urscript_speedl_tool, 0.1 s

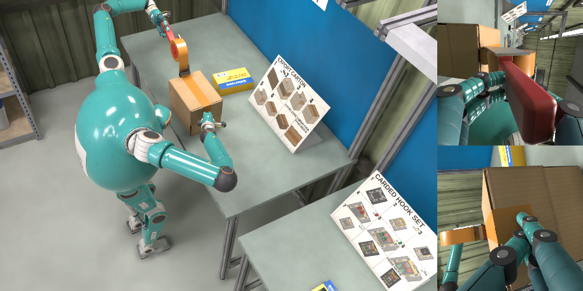R 28 1393 1314, -2 34 94, 0 94 -34, 0, tips 0 23 143, 12 16 157, -12 19 157. L -187 1253 1725, 53 17 -83, 8 -98 -15, 15, tips 0 21 147, 12 -12 143, -12 -11 143. Base. Camera 1571, 5 78 62, 100 -6 0

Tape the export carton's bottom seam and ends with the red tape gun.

speedl(in_tool([0.000, 0.000, 0.000, 0.00, 0.00, 0.00]), a=5) # right
rq_move(255) # right
set_thumb([0.000, 0.000, 0.000]) # right
set_index([0.000, 0.000, 0.000]) # right
set_middle([0.000, 0.000, 0.000]) # right
speedl(in_tool([0.002, -0.079, 0.012, 0.00, 0.00, 0.00]), a=5) # left
rq_move(254) # left
set_thumb([0.000, -0.006, -0.010]) # left
set_index([0.000, 0.000, 0.000]) # left
set_middle([0.000, 0.000, 0.000]) # left
set_base([0.000, 0.000, 0.00])
